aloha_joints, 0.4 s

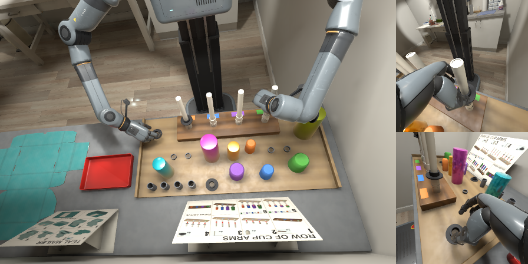R joints 2 64 -43 79 -56 42 116, 382 -277 68, -31 30 -90, 76 64 -5, 32, tips 17 13 124, 26 79 125, 6 43 74, -13 40 66. L joints 69 60 -102 80 -60 84 71, 393 250 198, -22 35 -91, 76 64 6, 14, tips 16 -26 123, 25 -67 125, 6 -45 64, -13 -42 57. Torso joints 822. Base. Camera 848 23 948, -44 -9 -89, 9 99 -14
[1.205, 1.052, -1.785, 1.405, -1.043, 1.459, 1.243, 0.15, 0.016, -0.026, 0.123, 0.025, -0.067, 0.125, 0.006, -0.045, 0.064, -0.013, -0.042, 0.057, 0.027, 1.109, -0.759, 1.385, -0.983, 0.729, 2.017, 0.33, 0.017, 0.013, 0.124, 0.026, 0.079, 0.125, 0.006, 0.043, 0.074, -0.013, 0.040, 0.066, 0.822, 0.000, 0.000, 0.000]

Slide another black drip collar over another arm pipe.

[1.131, 0.963, -1.797, 1.286, -1.058, 1.406, 1.191, 0.00, 0.019, -0.038, 0.121, 0.024, -0.055, 0.122, 0.006, -0.045, 0.064, -0.013, -0.043, 0.057, 0.026, 1.111, -0.759, 1.388, -0.984, 0.727, 2.019, 0.33, 0.016, 0.013, 0.124, 0.026, 0.079, 0.125, 0.006, 0.043, 0.075, -0.013, 0.040, 0.066, 0.822, 0.000, 0.000, 0.000]
